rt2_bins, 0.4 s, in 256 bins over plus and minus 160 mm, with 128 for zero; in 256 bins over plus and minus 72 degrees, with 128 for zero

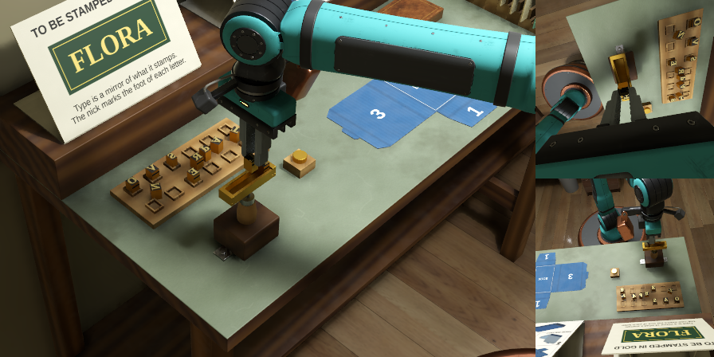R 605 56 175, 0 0 -100, 94 -34 0, 16. Base. Camera 218 947 1059, 27 -67 -69, -91 -41 3

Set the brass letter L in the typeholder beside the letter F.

0 128 127 120 129 128 127 255 128 128 128
